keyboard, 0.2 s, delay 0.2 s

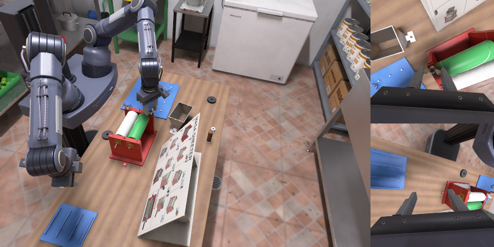R -306 728 427, -3 91 42, -7 -42 90, 72. L -92 772 782, 0 100 0, -71 0 -71, 39. Base. Camera 933, 6 73 68, 100 -8 0

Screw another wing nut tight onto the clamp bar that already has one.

L> z10
